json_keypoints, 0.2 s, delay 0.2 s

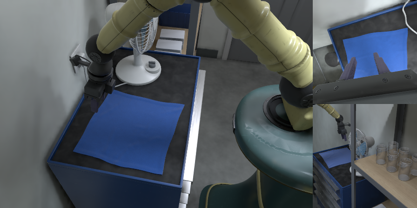R 632 27 166, 21 -1 -98, -5 -100 0, 47. Camera 335 539 780, 13 -66 -74, -98 -20 0
{"arm": {"points": [607.0, 28.6, 283.5, 633.5, 60.8, 166.1, 630.5, -6.5, 166.3]}}

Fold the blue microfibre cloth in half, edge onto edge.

{"arm": {"points": [643.4, 92.5, 216.5, 687.7, 117.2, 104.4, 684.0, 63.0, 104.2]}}
